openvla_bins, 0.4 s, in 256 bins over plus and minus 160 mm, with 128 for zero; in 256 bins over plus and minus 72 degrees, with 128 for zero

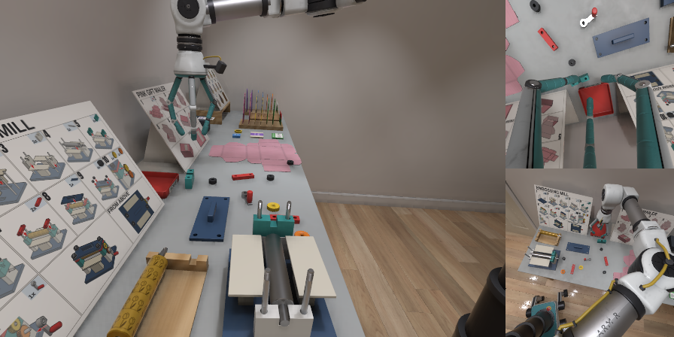R -161 -97 702, -4 93 37, -72 23 -66, 53, tips 0 -33 200, 28 16 199, -28 17 199. Base. Camera 364, 5 -92 -38

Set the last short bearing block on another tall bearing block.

113 131 150 127 162 141 76 128 128 128 128 128 128 128 128 128 128 128 128
